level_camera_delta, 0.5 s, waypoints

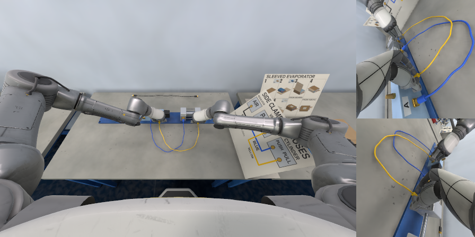R 136 663 458, 10 93 34, -99 9 4, 0, tips 18 40 122, 19 63 123, 7 48 67, -11 46 60. L -129 664 467, -10 95 29, -100 -9 -4, 0, tips 18 -41 122, 19 -64 123, 7 -48 68, -11 -46 60. Base. Head 0 53. Camera 712, 0 80 60, 100 0 0

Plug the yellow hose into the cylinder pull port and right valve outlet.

R502500504501500500500t502515493i502488495m500501500r500501499 L500499502500500500501t507469481i506525485m500500500r500499499 B500500499 E499500
